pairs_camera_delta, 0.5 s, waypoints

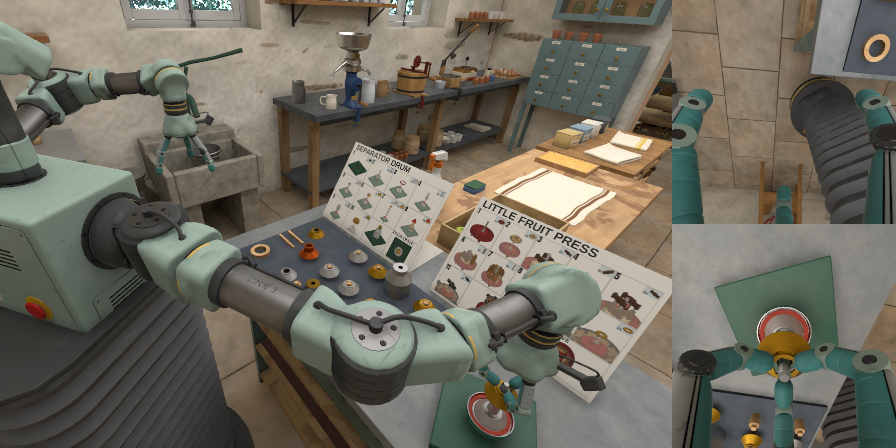R 297 292 595, -4 84 55, -94 16 -31, 22, tips 0 -19 132, 17 9 132, -17 9 132. L -448 -184 1017, -4 83 55, 96 19 -21, 142, tips 0 82 147, 71 -41 147, -71 -41 147. Base. Camera 1550, 4 -83 -55

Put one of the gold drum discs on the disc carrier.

R: position x=-4 y=+53 z=+36 rotation rx=+0.1 ry=+0.1 rz=+0.0 grip=-14 thumb thumb_x=+0 thumb_y=+7 thumb_z=-4 index index_x=-10 index_y=-6 index_z=-6 middle middle_x=+10 middle_y=-6 middle_z=-6 | L: position x=+0 y=+0 z=+0 rotation rx=+0.1 ry=+0.0 rz=+0.0 | base forward=+0 left=+0 turn_left=+0.0
